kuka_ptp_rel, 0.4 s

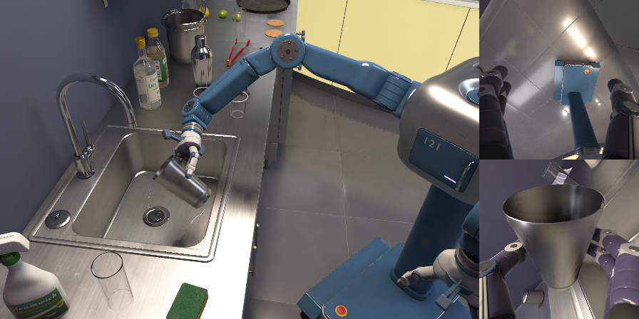R joints 124 46 66 62 -63 16, 699 -411 121, 68 68 -26, 30 -58 -76, 70, tips 0 -46 145, 12 41 147, -12 40 147. L joints 158 0 92 0 -65 90, 547 225 204, 0 0 -100, 0 -100 0, 126, tips 0 75 145, 12 -74 147, -12 -74 147. Torso joints 709. Camera 1025 277 837, -46 -60 -65, -80 60 0

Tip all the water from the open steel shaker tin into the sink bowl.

R: PTP_REL {A1 -0.22, A2 -0.13, A3 -0.36, A4 0.03, A5 -0.28, A6 -37.71}
R: GRIP(54.7)
L: PTP_REL {A1 -0.08, A2 0.01, A3 -0.08, A4 -0.01, A5 -0.02, A6 0.00}
